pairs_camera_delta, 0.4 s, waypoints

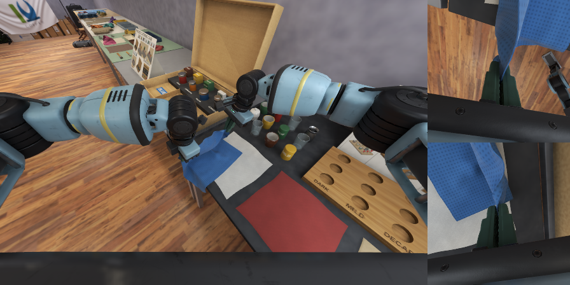R 57 -59 588, -27 55 79, -60 -73 31, 3. L -109 51 503, -17 55 82, 61 71 -34, 2. Base. Head 0 49. Camera 1318, 0 -66 -75

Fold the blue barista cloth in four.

R: position x=+15 y=+28 z=+2 rotation rx=+0.0 ry=-0.2 rz=+0.2 grip=+3 | L: position x=+20 y=+25 z=-2 rotation rx=+6.6 ry=-4.2 rz=+3.7 grip=-2 | base forward=+0 left=+0 turn_left=+0.0
